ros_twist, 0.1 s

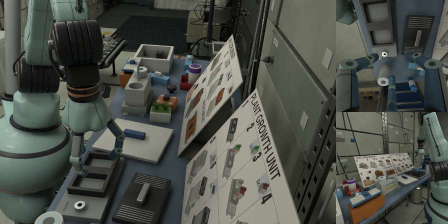R -8 -468 158, 1 0 -100, 30 -96 0, 67, tips 0 -42 146, 36 21 146, -36 21 146. Base. Camera -132 -975 573, 45 74 -51, 87 -50 3

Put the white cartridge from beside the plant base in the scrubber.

twist: {linear: {x: -0.204, y: -0.134, z: 0.002}, angular: {x: 0.00, y: -0.01, z: 0.19}}
gripper: {position: 0.068}
thumb: {thumb_x: 0.000, thumb_y: 0.000, thumb_z: 0.000}
index: {index_x: 0.000, index_y: 0.000, index_z: 0.000}
middle: {middle_x: 0.000, middle_y: 0.000, middle_z: 0.000}
cmd_vel: {linear: {x: 0.000, y: 0.000}, angular: {z: 0.00}}
